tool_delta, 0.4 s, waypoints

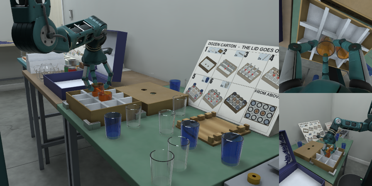R -168 262 1008, 6 99 8, 41 5 -91, 48, tips 0 -32 152, 28 16 152, -28 16 151. Base. Camera 363, 0 28 96, 100 0 0

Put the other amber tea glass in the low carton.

R499501510501501501485t500507498i492494497m509492497 B499500500
